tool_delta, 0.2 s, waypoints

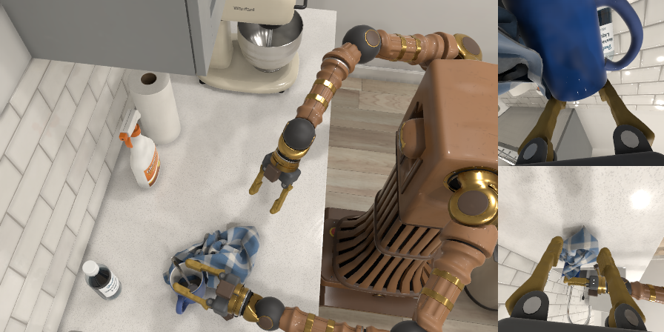R 46 1008 507, -34 88 -34, 70 0 -71, 59. L -141 1010 306, -92 1 40, -40 -1 -92, 44. Camera 1118, 0 86 51, 100 0 0

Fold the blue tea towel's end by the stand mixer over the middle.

R501501545497483495500 L508500501499502500502
